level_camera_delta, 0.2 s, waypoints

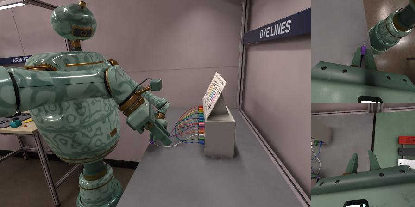R 12 222 414, 61 79 2, 3 1 -100, 30. L -51 453 832, -34 79 -50, -83 -1 55, 13. Base. Camera 528, -2 28 96, 100 8 0

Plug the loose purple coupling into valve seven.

R500500500 L521476504500480500487 B500500500
